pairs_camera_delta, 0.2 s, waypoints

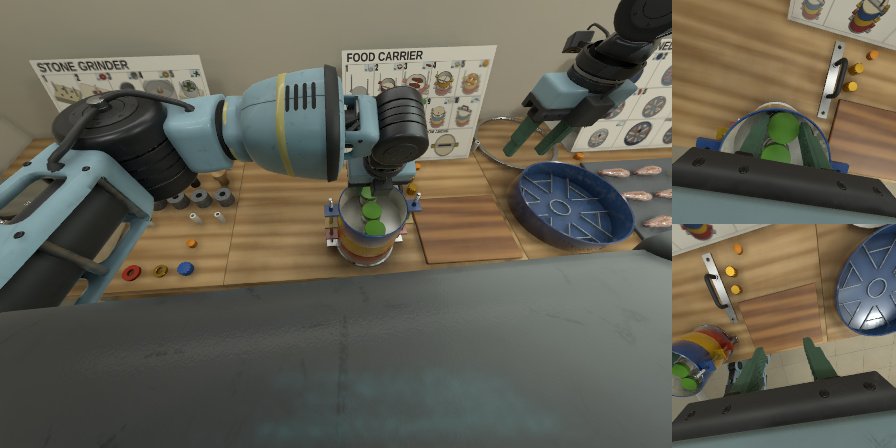R 358 -143 419, 0 49 87, 100 -5 3, 52. L 74 -75 488, -2 22 98, 100 -6 3, 41. Base. Head -6 60. Camera 550, 0 -50 -87

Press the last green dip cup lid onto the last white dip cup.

R: position x=-1 y=+1 z=+0 rotation rx=-0.2 ry=+0.0 rz=-0.3 | L: position x=+0 y=+1 z=+0 grip=-10 | base forward=+0 left=+0 turn_left=+0.0 | head pan=+0.1 tilt=-0.1
